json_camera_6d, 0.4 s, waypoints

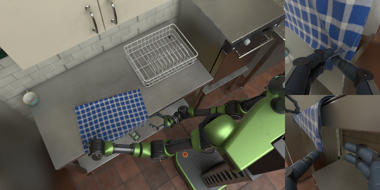R 63 178 1616, -100 -4 5, 6 -91 41, 46, tips 0 -32 145, 12 31 146, -12 31 147. L -325 319 1432, -48 -9 87, 30 92 26, 0, tips 0 5 145, 12 -6 148, -12 -5 147. Camera 2360, -3 -41 -91
{"right": {"position": [0.063, 0.178, 1.616], "rotation": [-0.025, -0.407, -0.913, 0.057, -0.912, 0.405], "gripper": 0.046, "thumb": [0.000, -0.032, 0.145], "index": [0.012, 0.031, 0.146], "middle": [-0.012, 0.031, 0.147]}, "left": {"position": [-0.325, 0.319, 1.432], "rotation": [0.822, -0.388, 0.417, 0.300, 0.917, 0.262], "gripper": 0.000, "thumb": [0.000, 0.005, 0.145], "index": [0.012, -0.006, 0.148], "middle": [-0.012, -0.005, 0.147]}}

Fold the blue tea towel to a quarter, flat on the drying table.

{"right": {"position": [0.030, 0.194, 1.603], "rotation": [-0.033, -0.409, -0.912, 0.051, -0.912, 0.407], "gripper": 0.046, "thumb": [0.000, -0.032, 0.145], "index": [0.012, 0.031, 0.146], "middle": [-0.012, 0.031, 0.147]}, "left": {"position": [-0.324, 0.318, 1.433], "rotation": [0.822, -0.387, 0.418, 0.299, 0.918, 0.262], "gripper": 0.000, "thumb": [0.000, -0.018, 0.133], "index": [0.012, 0.014, 0.137], "middle": [-0.012, 0.013, 0.138]}}
